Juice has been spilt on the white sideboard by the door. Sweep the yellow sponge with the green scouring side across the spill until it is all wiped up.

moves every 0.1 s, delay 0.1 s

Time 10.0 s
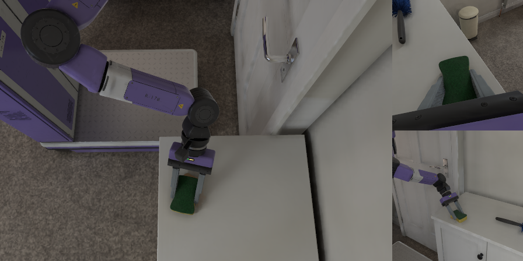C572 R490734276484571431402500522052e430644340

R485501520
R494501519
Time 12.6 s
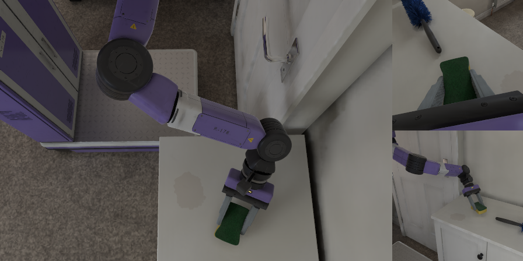C572 R523727254471571436409500541052e465648326

R517510484499506500500
R510512490499503500500
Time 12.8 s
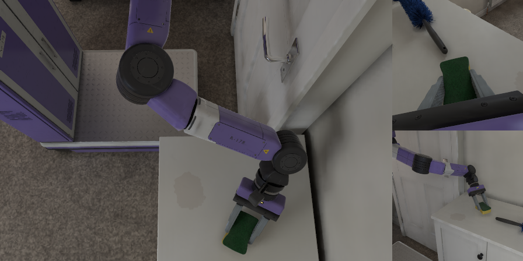C572 R527729249467571438411499546052e474650325

R505511495500501500535
R502506498
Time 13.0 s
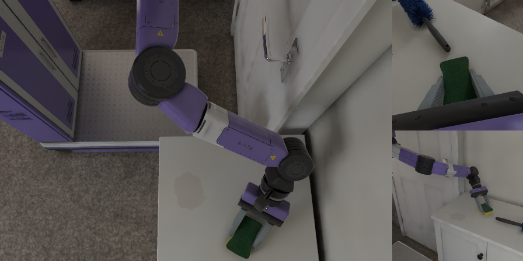C572 R529732247466571439412499548052e480653325

hold
hold
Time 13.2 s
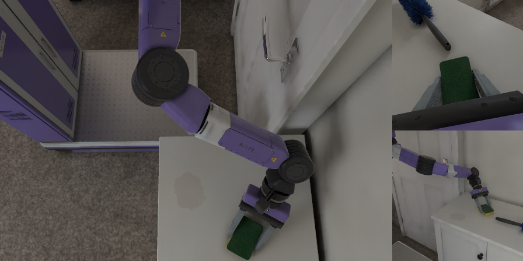C572 R530733247466571439412499548075e481654325

hold
hold
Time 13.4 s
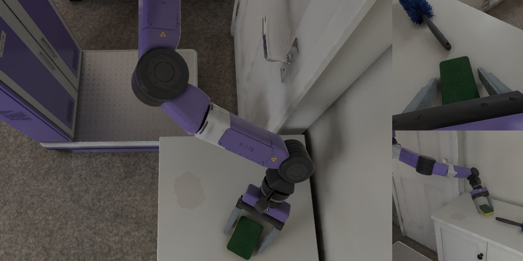C572 R530733247466571439412499548087e481654325

hold
hold
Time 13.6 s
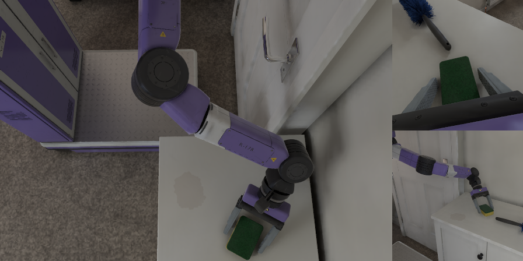C572 R530733247466571438412499548087e481654325

hold
R501487503
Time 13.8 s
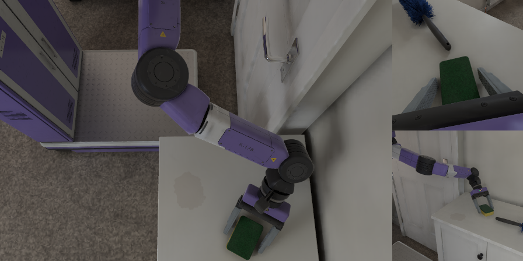C572 R530733247466571438412499548087e481654325

R502475506
R503464508
